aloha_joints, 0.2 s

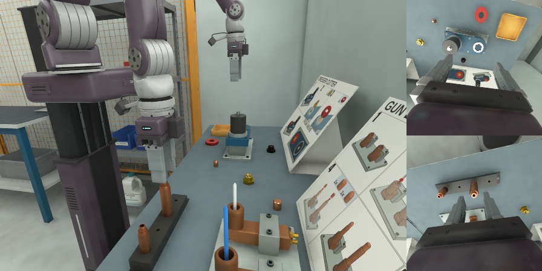R joints 22 30 31 117 4 1 -27, 319 -294 133, 0 0 -100, -1 100 0, 42. L joints 4 16 19 110 0 35 -4, 411 209 282, 1 0 -100, 0 100 0, 94. Torso joints 882. Base. Camera 516 -682 350, -25 91 -32, 97 25 -5
[0.062, 0.280, 0.337, 1.912, 0.006, 0.603, -0.067, 1.00, 0.386, 0.530, 0.547, 2.039, 0.074, 0.023, -0.466, 0.45, 0.882, 0.000, 0.000, 0.000]

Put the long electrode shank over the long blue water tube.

[0.062, 0.280, 0.336, 1.912, 0.006, 0.603, -0.067, 1.00, 0.391, 0.513, 0.580, 2.026, 0.094, 0.026, -0.491, 0.45, 0.882, 0.000, 0.000, 0.000]
